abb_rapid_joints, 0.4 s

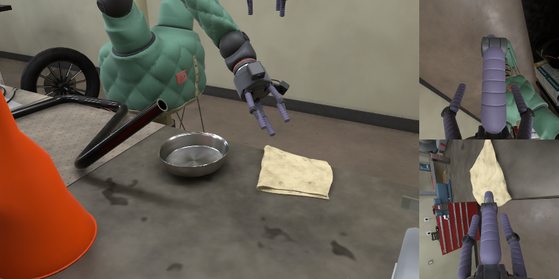R joints 14 30 37 72 -130 38 170, 717 -417 956, 67 -50 -54, -74 -42 -53, 49. L joints -30 37 6 78 -19 69 38, 540 -55 1126, 0 0 -100, 0 -100 0, 102. Torso joints 263. Camera 1027 -1122 1323, -50 73 -46, 84 54 -5
T_ROB_R: MoveAbsJ [14.4,30.2,37.2,71.8,-130.4,38.0,170.4], vmax, fine, tool0;
T_ROB_R: g_MoveTo 49.2;
T_ROB_L: MoveAbsJ [-29.8,37.2,6.5,78.4,-18.6,69.1,38.1], vmax, fine, tool0;
T_ROB_L: g_MoveTo 102.0;
Set_torso [263.2];

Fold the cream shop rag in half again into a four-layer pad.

T_ROB_R: MoveAbsJ [14.7,28.8,58.5,56.0,-140.9,50.8,172.0], vmax, fine, tool0;
T_ROB_R: g_MoveTo 50.4;
